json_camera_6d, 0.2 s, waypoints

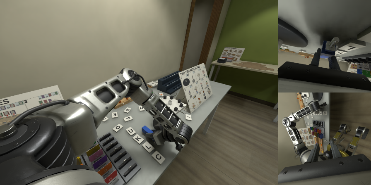R 268 121 74, -59 43 69, 59 81 0, 36. L 61 221 596, -52 30 80, -74 33 -59, 25. Base. Head 48 29. Camera 1274, 0 -87 -49
{"right": {"position": [0.268, 0.121, 0.074], "rotation": [0.554, -0.407, 0.726, 0.590, 0.807, 0.002], "gripper": 0.036}, "left": {"position": [0.061, 0.221, 0.596], "rotation": [0.437, 0.898, -0.050, -0.737, 0.326, -0.592], "gripper": 0.025}, "base": [0.000, 0.000, 0.000], "head": [0.839, 0.507]}

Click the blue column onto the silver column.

{"right": {"position": [0.268, 0.121, 0.074], "rotation": [0.555, -0.408, 0.725, 0.589, 0.808, 0.003], "gripper": 0.036}, "left": {"position": [0.071, 0.201, 0.573], "rotation": [0.442, 0.896, -0.045, -0.734, 0.332, -0.593], "gripper": 0.015}, "base": [0.000, 0.000, 0.000], "head": [0.839, 0.507]}
